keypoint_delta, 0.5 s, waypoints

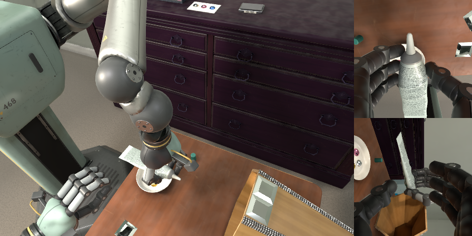R -226 520 263, 67 7 74, 3 -100 6, 43, tips 0 -31 145, 23 29 147, 0 29 147, -23 29 147. L -78 538 301, -3 100 4, -64 1 -77, 29, tips 0 24 144, 23 -19 146, 0 -23 146, -23 -24 147. Camera 698, -6 75 66, 100 8 0

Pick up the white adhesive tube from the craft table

R518516528503478503498487496t500500500i500500500m500500500r500500500 L470495484503499517491501487t500488496i500503499m500507498r500510497
